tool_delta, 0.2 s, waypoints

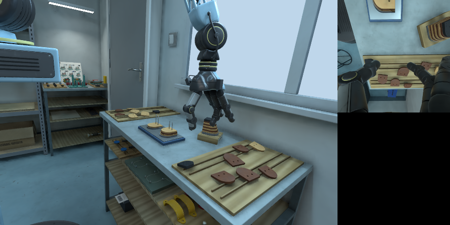R 135 182 595, 3 100 -4, 84 -1 54, 72, tips 0 -49 176, 30 123 159, 0 46 178, -30 116 165. Base. Camera 307, 2 25 97, 100 -7 0

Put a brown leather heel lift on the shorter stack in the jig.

R462519509500502501501t500499500i500503497m500501500r500506495 B500500500
